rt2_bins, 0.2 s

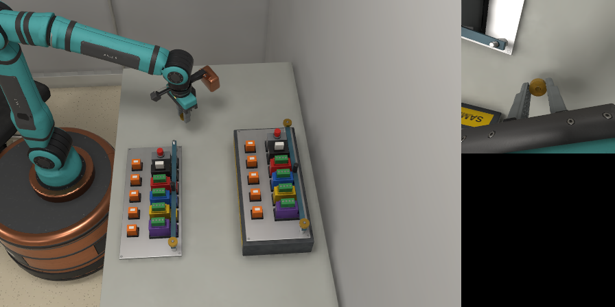R 584 -157 87, 1 0 -100, -44 90 0, 27. Camera 549 -1245 1338, 10 58 -81, 98 -17 0

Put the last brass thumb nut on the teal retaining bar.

0 112 100 132 127 129 154 255
